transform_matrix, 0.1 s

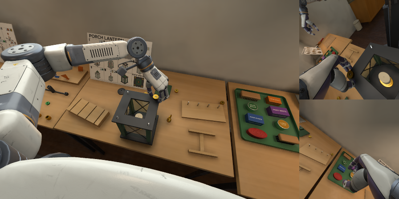R 416 -407 1107, 0 0 -100, 100 -2 0, 22, tips 15 21 124, 15 73 125, 6 43 74, -10 40 66, -21 40 59. L 462 74 983, 0 0 -100, 39 92 0, 33, tips 15 -23 124, 23 -71 125, 6 -71 125, -9 -40 66, -21 -39 60. Base. Head 14 55. Camera 120 17 1455, 56 14 -82, 24 -97 0
right matrix: 0.022 1.000 0.003 0.416 1.000 -0.022 0.000 -0.407 0.000 0.003 -1.000 1.107; gripper: 0.022; thumb: 0.015 0.021 0.124; index: 0.015 0.073 0.125; middle: 0.006 0.043 0.074; ring: -0.010 0.040 0.066; little: -0.021 0.040 0.059
left matrix: -0.923 0.385 0.002 0.462 0.385 0.923 -0.003 0.074 -0.003 -0.002 -1.000 0.983; gripper: 0.033; thumb: 0.015 -0.023 0.124; index: 0.023 -0.071 0.125; middle: 0.006 -0.071 0.125; ring: -0.009 -0.040 0.066; little: -0.021 -0.039 0.060
base: 0.000 0.000 0.000
head: 0.240 0.961

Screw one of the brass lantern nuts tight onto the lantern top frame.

right matrix: 0.022 1.000 0.003 0.416 1.000 -0.022 -0.001 -0.407 0.000 0.003 -1.000 1.107; middle: 0.006 0.044 0.074; ring: -0.010 0.040 0.065; little: -0.021 0.040 0.060
left matrix: -0.923 0.386 0.002 0.461 0.386 0.923 -0.004 0.074 -0.003 -0.003 -1.000 0.983; gripper: 0.032; thumb: 0.015 -0.025 0.124; middle: 0.006 -0.070 0.125
